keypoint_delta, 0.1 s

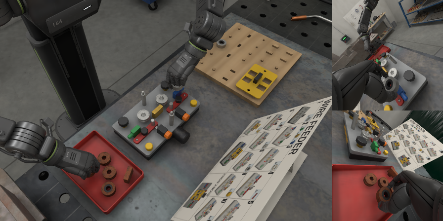R -221 726 311, 0 100 0, 100 0 -9, 21, tips 13 16 104, 12 61 105, 5 38 53, -8 35 47, -18 35 43. L 32 661 572, 0 100 1, 79 0 62, 21, tips 13 -16 104, 12 -62 105, 5 -38 53, -9 -36 47, -18 -35 43. Base. Camera 778, 0 82 58, 100 0 0

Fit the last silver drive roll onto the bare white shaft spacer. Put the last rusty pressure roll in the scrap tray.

R492521493515500499484500502t501518496i503481495m500500500r500500500l501499501 L464487444492500484510499513t502482496i502517495m500500500r500501500l500500500 B500500500
